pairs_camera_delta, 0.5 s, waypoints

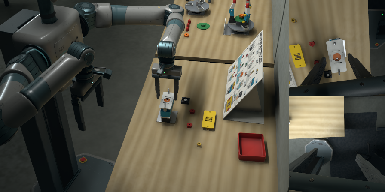R -190 68 1476, 5 78 63, -40 59 -70, 128. L 106 1 1906, 5 77 63, -97 -11 20, 72. Base. Camera 1333, -5 -78 -63

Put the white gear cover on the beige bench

R: position x=+0 y=+0 z=+0 | L: position x=+1 y=+15 z=+12 rotation rx=+0.0 ry=-0.1 rz=-0.7 | base forward=+0 left=+0 turn_left=+0.0
